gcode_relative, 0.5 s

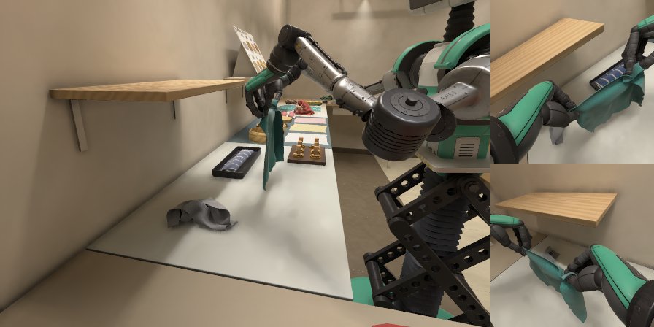R 536 -50 289, -16 65 -74, 97 25 0, 0, tips 15 40 125, 23 51 126, 3 49 125, -13 47 122, -27 49 110. L 537 119 289, -4 -25 -97, -99 17 0, 0, tips 15 -39 125, 20 -50 125, 4 -48 126, -13 -47 122, -28 -48 109. Base. Camera 377 911 406, 25 -91 -33, -97 -26 0

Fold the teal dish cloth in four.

G4 P0
